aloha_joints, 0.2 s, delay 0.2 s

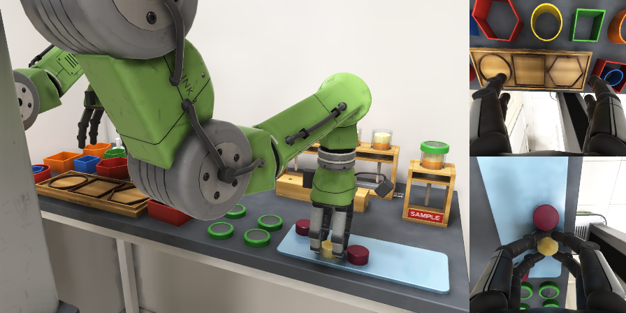R joints 17 -36 48 88 137 124 -60, 346 -277 27, 0 0 -100, -100 0 0, 11, tips 19 -14 146, 18 13 145, -18 14 146, -18 -13 145. L joints 12 -34 66 83 115 154 -167, 393 263 137, 0 0 -100, 0 -100 0, 126, tips 18 74 147, 18 -74 147, -18 -74 147, -18 74 147. Torso joints 820. Base. Camera -251 -391 387, 85 43 -31, 44 -90 -2
[0.206, -0.586, 1.149, 1.444, 2.003, 2.687, -2.915, 1.00, 0.018, 0.074, 0.147, 0.018, -0.074, 0.147, -0.018, -0.074, 0.147, -0.018, 0.074, 0.147, 0.289, -0.629, 0.831, 1.538, 2.385, 2.164, -1.043, 0.09, 0.019, -0.014, 0.146, 0.018, 0.013, 0.145, -0.018, 0.014, 0.146, -0.018, -0.013, 0.145, 0.820, 0.000, 0.000, 0.000]

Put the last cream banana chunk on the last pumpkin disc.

[0.206, -0.586, 1.149, 1.444, 2.003, 2.687, -2.915, 1.00, 0.018, 0.074, 0.147, 0.018, -0.074, 0.147, -0.018, -0.074, 0.147, -0.018, 0.074, 0.147, 0.293, -0.642, 0.861, 1.545, 2.362, 2.202, -1.070, 0.00, 0.019, -0.010, 0.145, 0.018, 0.011, 0.144, -0.018, 0.009, 0.144, -0.018, -0.010, 0.144, 0.820, 0.000, 0.000, 0.000]
